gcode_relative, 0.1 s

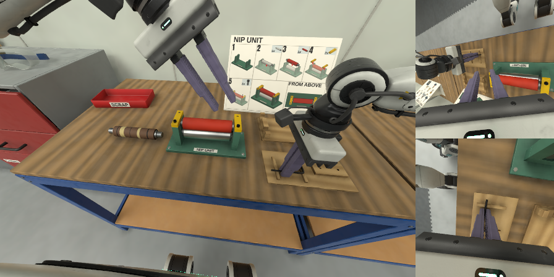R 385 -196 22, 0 0 -100, 100 -2 0, 5. L 413 4 224, 0 -56 -83, 0 83 -56, 30. Base. Head 6 46. Camera 150 8 376, 69 7 -72, 10 -100 0

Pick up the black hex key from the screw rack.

T1 G91 G1 X0.0 Y0.0 Z7.4 A0.0 B0.0 C0.0 S0.0
